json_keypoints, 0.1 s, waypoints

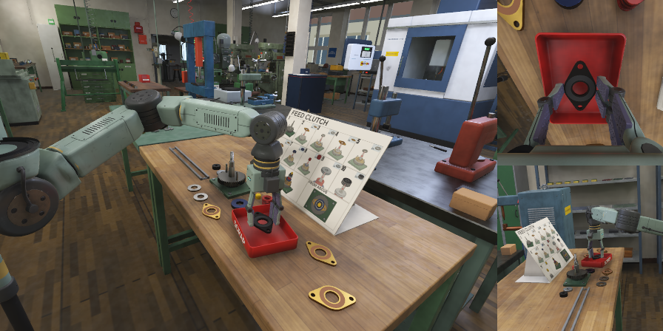R 729 -104 912, 0 0 -100, 98 -18 0, 55. Base. Camera 406 -575 1304, 46 80 -39, 87 -49 4
{"arm": {"points": [728.6, -104.2, 1031.7, 692.3, -97.6, 911.6, 765.9, -111.0, 911.8]}, "base": [0.0, 0.0, 0.000]}

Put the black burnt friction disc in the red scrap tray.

{"arm": {"points": [728.6, -104.0, 1007.7, 695.1, -98.1, 887.5, 763.0, -110.5, 887.8]}, "base": [-0.2, 0.2, 0.000]}
